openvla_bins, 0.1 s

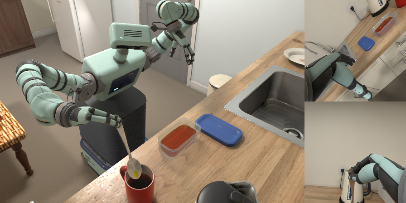R -88 52 572, 92 31 22, 26 -12 -96, 0, tips 14 34 104, 20 43 106, 7 43 105. L 120 -183 989, 0 80 60, -71 -42 56, 81, tips 13 10 103, 18 -89 104, 3 -90 105. Camera 616, 0 -80 -60

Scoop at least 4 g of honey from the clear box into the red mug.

129 127 128 128 128 128 0 128 128 128 128 128 128 128 128 128 128 128 128 128 128 128 255 128 128 128 128 128 128 128 128 128
